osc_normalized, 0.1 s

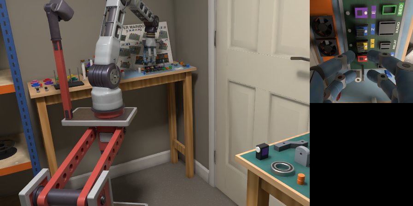R 815 -135 918, -8 11 -99, -83 -56 0, 18, tips 18 -17 147, 18 17 147, -18 16 147, -18 -17 146. Base. Camera -1076 -506 1272, 93 17 -32, 16 -98 -6

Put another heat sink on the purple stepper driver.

[0.002, 0.006, 0.038, 0.004, -0.009, 0.028, 0.72, 0.000, 0.000, 0.000, 0.000, 0.000, 0.000, 0.000, 0.000, 0.000, 0.000, 0.000, 0.000, 0.000, 0.000, 0.000]
